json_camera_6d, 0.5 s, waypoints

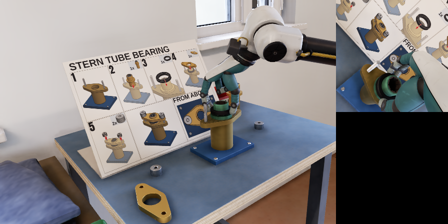R 134 -11 760, 9 93 34, -76 -16 63, 49, tips 15 14 124, 24 78 125, 7 78 125, -10 41 57, -22 41 52. Base. Camera 383, -9 -93 -34
{"arm": {"position": [0.134, -0.011, 0.760], "rotation": [-0.643, 0.318, -0.697, -0.761, -0.160, 0.629], "gripper": 0.049, "thumb": [0.015, 0.014, 0.124], "index": [0.024, 0.078, 0.125], "middle": [0.007, 0.078, 0.125], "ring": [-0.010, 0.041, 0.057], "little": [-0.022, 0.041, 0.052]}, "base": [0.000, 0.000, 0.000]}

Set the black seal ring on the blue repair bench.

{"arm": {"position": [0.134, -0.021, 0.756], "rotation": [-0.643, 0.318, -0.697, -0.761, -0.160, 0.628], "gripper": 0.035, "thumb": [0.016, 0.032, 0.122], "index": [0.023, 0.068, 0.124], "middle": [0.006, 0.069, 0.123], "ring": [-0.011, 0.043, 0.056], "little": [-0.021, 0.041, 0.051]}, "base": [0.000, 0.000, 0.000]}
